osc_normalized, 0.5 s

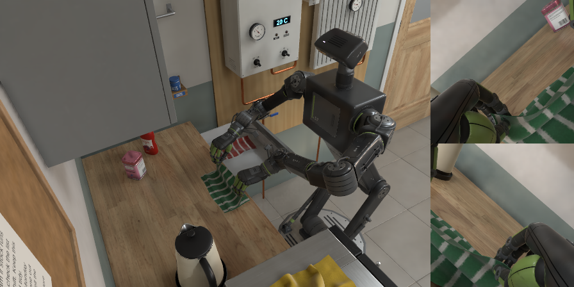R 518 -176 989, 40 11 -91, 88 22 41, 0, tips 17 46 121, 22 57 125, 3 59 126, -12 52 122, -27 54 109. L 520 20 986, 40 -9 -91, -89 21 -41, 0, tips 17 -48 121, 22 -58 126, 4 -54 124, -12 -52 121, -28 -54 109. Base. Camera 939 875 2002, -28 -73 -62, -90 43 -9

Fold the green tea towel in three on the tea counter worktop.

[0.082, -0.030, 0.092, 0.003, -0.012, 0.000, 1.00, 0.000, 0.000, 0.000, 0.000, 0.000, 0.000, 0.000, 0.000, 0.000, 0.000, 0.000, 0.000, 0.000, 0.000, 0.000, 0.081, -0.020, 0.100, 0.002, -0.013, 0.000, 1.00, 0.000, 0.000, 0.000, 0.000, 0.000, 0.000, 0.000, 0.000, 0.000, 0.000, 0.000, 0.000, 0.000, 0.000, 0.000, 0.000, 0.000, 0.000]
